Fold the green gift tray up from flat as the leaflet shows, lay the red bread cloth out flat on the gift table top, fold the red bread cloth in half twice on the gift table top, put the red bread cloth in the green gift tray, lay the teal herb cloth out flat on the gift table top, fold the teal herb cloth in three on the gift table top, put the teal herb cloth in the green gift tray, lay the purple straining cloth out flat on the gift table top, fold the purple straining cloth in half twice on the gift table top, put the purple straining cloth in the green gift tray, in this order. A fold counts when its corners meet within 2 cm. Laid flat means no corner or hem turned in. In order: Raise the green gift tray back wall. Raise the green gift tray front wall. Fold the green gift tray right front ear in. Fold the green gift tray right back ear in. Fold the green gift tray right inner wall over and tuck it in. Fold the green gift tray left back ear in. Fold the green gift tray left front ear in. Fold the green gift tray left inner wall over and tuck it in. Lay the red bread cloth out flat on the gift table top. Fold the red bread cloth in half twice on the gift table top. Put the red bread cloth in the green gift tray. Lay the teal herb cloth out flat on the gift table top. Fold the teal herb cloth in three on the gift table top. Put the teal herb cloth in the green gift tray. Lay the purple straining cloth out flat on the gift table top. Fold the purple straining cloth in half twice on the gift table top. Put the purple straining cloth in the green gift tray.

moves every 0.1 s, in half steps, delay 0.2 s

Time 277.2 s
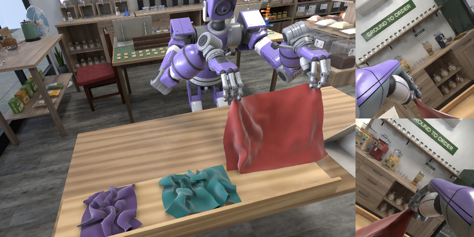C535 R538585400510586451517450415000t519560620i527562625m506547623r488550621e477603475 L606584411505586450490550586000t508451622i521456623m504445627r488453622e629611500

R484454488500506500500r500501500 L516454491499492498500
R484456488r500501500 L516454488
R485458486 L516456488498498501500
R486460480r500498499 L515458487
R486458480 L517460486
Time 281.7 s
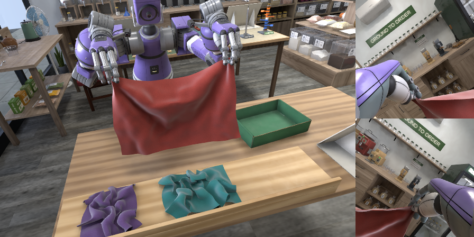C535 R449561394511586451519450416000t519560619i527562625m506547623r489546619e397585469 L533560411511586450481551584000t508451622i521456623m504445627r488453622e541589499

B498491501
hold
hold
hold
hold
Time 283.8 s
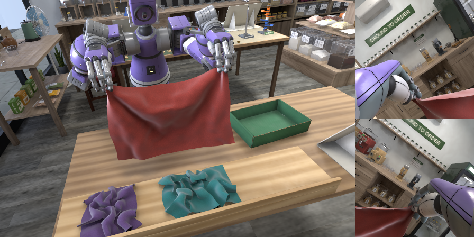C535 R444568392511586451520450416000t519560619i527562625m506547623r489546619e390588470 L530567411511586450481551584000t508451622i521456623m504445627r488453622e536594501

R492562493502500499500 L506564499
R492558498 L503558501
R496552505 L501550506
R496550509 L500550509
R496546509 L501548511
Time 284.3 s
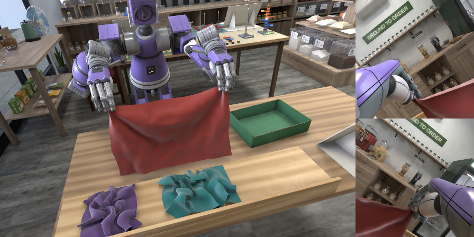C535 R442584391511587451519450416000t519560619i527562625m506547623r489546619e386599473 L531584411511587451481550585000t508451622i521456623m504445627r488453622e538606505

R495548507e481524515 L501548511
R497546506e483522514 L500544509
R498526504 L499526505
R499510503 L499510503
hold
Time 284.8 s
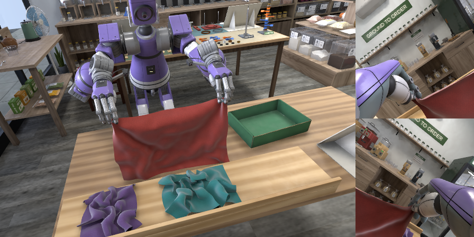C535 R441595393511587451519450416000t519560619i527562625m506547623r489546619e381606477 L531595413511587451481550585000t508451622i521456623m504445627r488453622e539615511

hold
hold
B497500500
B486500500
B471500500
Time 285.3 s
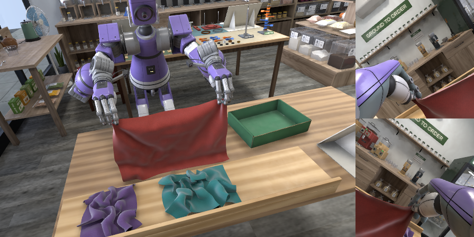C535 R441597393511587451519450415000t519560619i527562625m506547623r489546619e381607477 L531596414511587451481550585000t508451622i521456623m504445627r488453622e539616512

Lt512465477 B459500500
B457500500
B465500500
B481500500
L502506492
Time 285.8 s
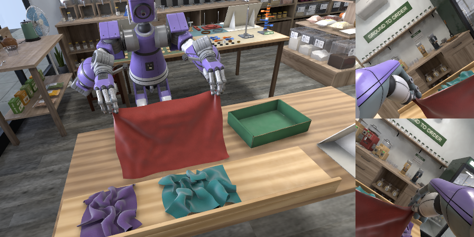C535 R437596409511587451519450416000t519560619i527562625m506547623r489546619e378607492 L528595429511587451481550584000t508451622i521456623m504445627r488453622e536616526

hold
hold
hold
hold
hold
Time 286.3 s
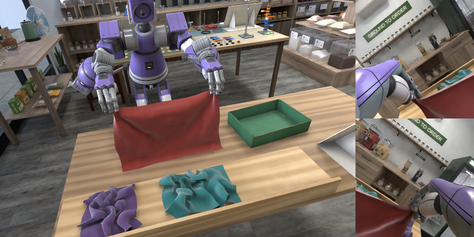C535 R437597412511587452519450415000t519560619i527562625m506547623r489546619e376607497 L527597432510587452481550585000t508451622i521456623m504445627r488453622e535616531

hold
hold
hold
hold
hold
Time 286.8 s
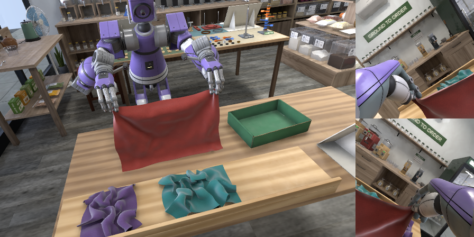C535 R437597413511587451519450415000t519560619i527562625m506547623r489546619e376607497 L527596433511587451481550585000t508451622i521456623m504445627r488453622e535616531

hold
hold
R496518516 L497520518
R489538534497500499500 L493538536497500499500
R487548542 L493548543
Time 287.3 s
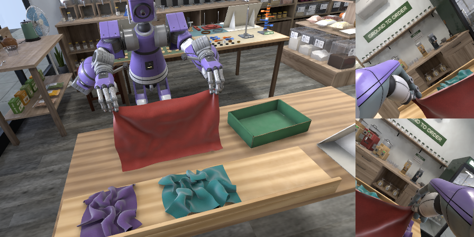C535 R437597413511587451519450416000t519560619i527562625m506547623r489546619e376607497 L527596433510587451481550585000t508451622i521456623m504445627r488453622e535616531

R491544540497500499500 L492544542497498499500
R492546539497500499500 L491546540497498499500
R491546540497500499500 L492548542497498499500
R490544543496500500500 L492544542496500498500
R491542544495500499500 L491542544495500499500
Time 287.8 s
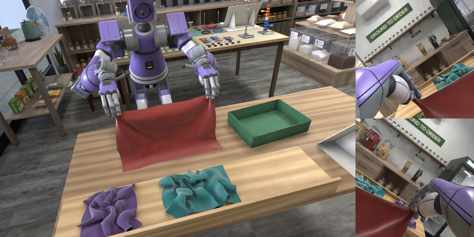C535 R434609424512585449519448417000t519560620i527562625m506547623r489546619e369616505 L525609444512585449481552583000t508451622i521456623m504445627r488453622e537627542

R493542543 L493542543
R490542543497500499500e471520537 L490544543497500499500
R490540543495500499500e469516538 L489542541495500499500
R490540543 L490542543
R491542544497500499500 L488540544496500500500
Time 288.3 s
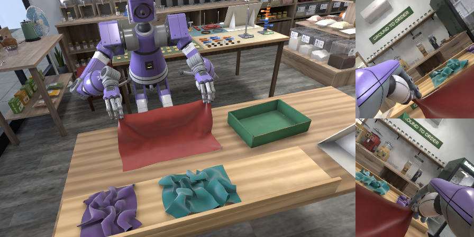C535 R431620435512583445518444419000t519560620i527562625m506547623r489546619e361623515 L522620456512583445482556581000t508451622i521456623m504445627r488453622e537637556

R490542543495500499500 L490540543495500499500i498513492
R489542541495500499500 L492540542495500499500
R489540541495500499500 L492540542495500499500e496516565
R492540542493500500500 L490542543495500499500t512465478e492514567
R492540542493500500500 L490542543495500499500e486514568
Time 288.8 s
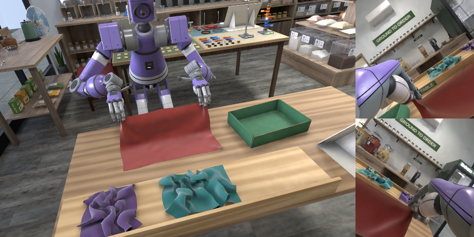C535 R429630445514580442518440422000t519560620i527562625m506547623r489546619e354628527 L520630466513580442482560578000t508450621i520462621m504445627r488453622e536644573

R490542543495500499500 L491542544494498497500e481512571
R490540543494502497500 L492538542492498498500e477510568
R490540543492502498500 L490540543493500500500i498514491e473510570
R491540544493500500500 L490542543493500500500
R491540544493500500500 L492540542492500498500
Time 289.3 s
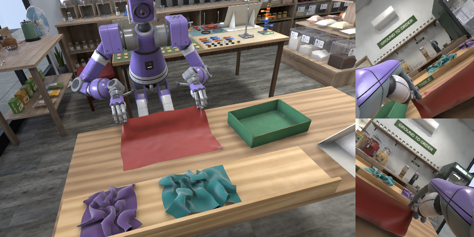C535 R426641457514576437517436425000t519560620i527562625m506546623r489546619e349632541 L517640478515576437483565574000t508450622i520461621m504444627r488453622e532647592

R489542545492500498500 L491542544492500498500
R503490489503500501500 L500504500500500500500
R507472468505500501500
hold
hold
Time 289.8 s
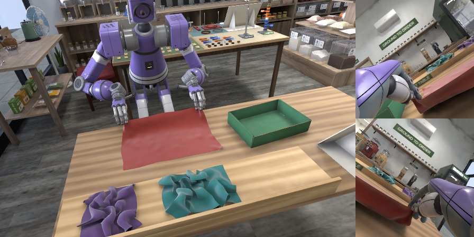C535 R425645463515573434516432428000t519559620i527562625m506546623r489546619e348635552 L516646484515574434483567572000t508449621i520462621m504444627r488453622e528648601

hold
R500500500
hold
hold
hold
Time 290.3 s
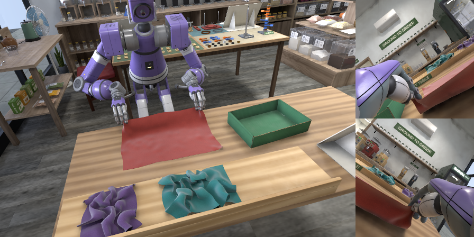C535 R425646463515574434517433428000t519559620i527562625m506546623r489546619e348634549 L516646483515574435483567572000t508449621i520462621m504444627r488453622e528648601

hold
Le519492496
Le545478490
Le565466484
Le567460480
Le567456476
Le562454472
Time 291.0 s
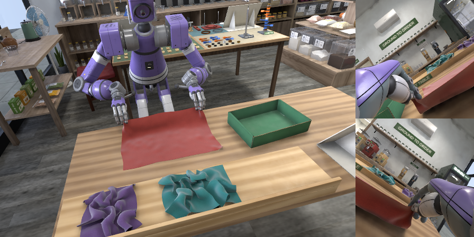C535 R425646463515574434517433428000t519559620i527562625m506546623r489546619e348634549 L516646483515574435483567572000t508449621i520462621m504444627r488453622e536644599

Le551458473
hold
hold
hold
hold
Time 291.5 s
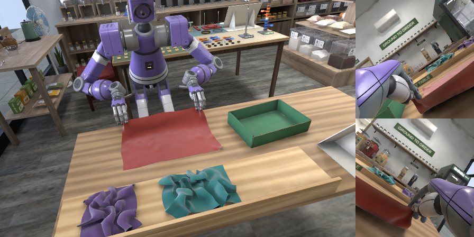C535 R425646463515574434517433428000t519559620i527562625m506546623r489546619e348634549 L516646483515574434483567572000t508449621i520462621m504444627r488453622e549634594

B498500500
B489500500
B477500500
B471500500
B476500500
hold
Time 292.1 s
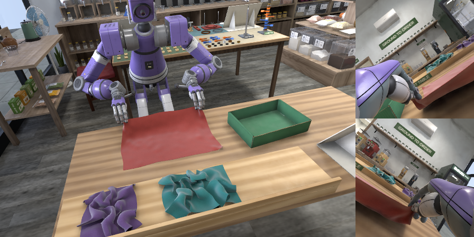C535 R425646465514574435517433428000t519559620i527562625m506546623r489546619e347634553 L515646485515574435483567572000t508449621i520462621m504444627r488453622e548635598

hold
hold
hold
hold
hold
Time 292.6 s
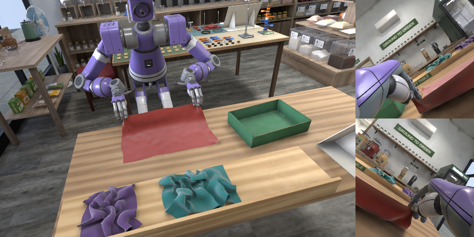C535 R423646473515574435517433428000t519559620i527562625m506546623r489546619e346634559 L513646493515574435483567572000t508449621i520462621m504444627r488453622e547635604

hold
hold
hold
R500512507497500499500 L499512505497500499500
R500526512495500499500 L499524510495500499500
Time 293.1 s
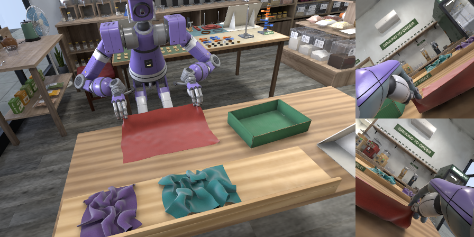C535 R423646473515574434517433428000t519559620i527562625m506546623r489546619e346634559 L513646493515574435483567572000t508449621i520462621m504444627r488453622e547634604

R499532514494500497500 L498530513494500497500
R498530513494500497500 L497530511494500497500
R497526511495500499500 L497526511495500499500
R499518510495500499500 L499520510495500499500
R497518511 L497518511495500499500
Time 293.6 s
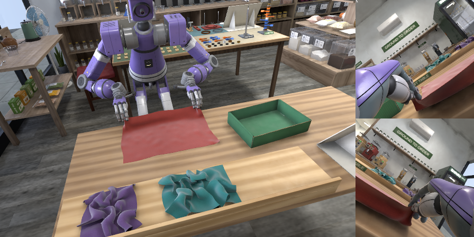C535 R423651475516571431516430431000t519559620i527562625m506546623r489546619e347637566 L513651496516571432484570569000t508449621i520462621m504444627r488453622e544637609

R498518513495500499500 L497516511496500500500
R497516511 L499516510496500500500
R499516510496500498500 L499516510495500499500
R499510505497500499500 L499510505
R499504503
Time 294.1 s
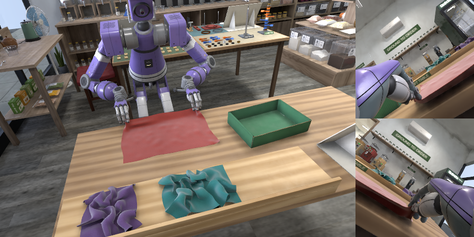C535 R422656478516568428515427434000t519559620i527562625m506546623r489546619e348639572 L512656498516568428485573566000t508449621i520462621m504444627r488453622e541638614

L500500500
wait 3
Rt501524483i493479491m499493496r499501501 Lt512469480i499511493m501517491r500499500
R501498497t499508494i494484495m498499499r499505501e496496493 L501498497t509482491i500503498m501513494r500498500
R500496496t497483503i495494499m497511502r499513502 L502496496t507506501i501488503m499502497r500492500
Rt497478505i496494501m498510503r499509502 Lt506511503i501486504m497503498r500494500
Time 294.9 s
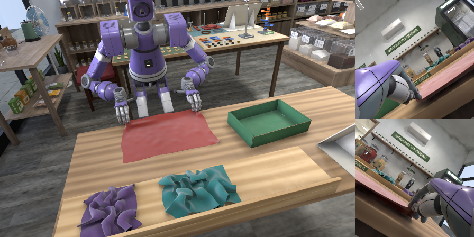C535 R422657479516567428515426435000t519559620i526562625m507546623r489546619e349639574 L512657499516567427485574565000t509449621i520462621m505444627r488453622e539639615

R496498500t498471504i497500500m499519504r500511502 L501498502t508518503i501479505m499498498r500490500
R496498505t497476505i497495499m499515505r500502501 L500498507t510515504i503477507m500503498r500497500
R497500506t497480501i498504499m499514502r500506500 L500500507t512522503i503470506m499499497r500493500
R497500511t499497500i499503500m500503500r500503500 L499500510t507510501i502486502m500499499r500497500e506494503
R495498519t500497499i500509500m500504499r500508500 L497498518t500506500i500495500m500493500r500492500
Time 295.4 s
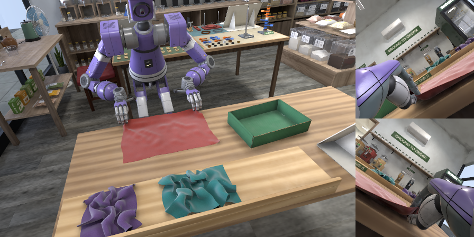C535 R421657479517567428515426435013t515532624i521559625m504561625r488560622e348638573 L512657499516567427485574565003t511462623i520446624m504441626r488443622e540638615

R493498527t501502500i501505500m501500499r500504500 L494498526t497500500i499502500r500495500
R492496530t501495500i501509500m500506500r500508500 L495498531t497505500i499498500m500490501r500490500
R493494532t500493500i500508500m500508500r500509500 L496494532t498509500i499493500m500489501r500489500
R491484533507500500500i500507500 L494482533508500502500t499508500m500491500
R491474533514500504500 L494472533514500504500
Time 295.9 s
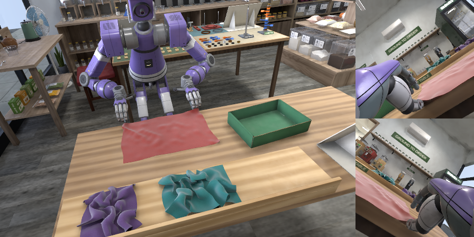C535 R420656484517567428515426435027t515526624i521567625m504568625r487567622e345637578 L511656505517567427485574565024t516473625i522433626m504435625r488434622e541636619

R495480519511500503500 L496480521510500501500
hold
R500500500
hold
R502498496m500499500r500499500 L501498495503500501500
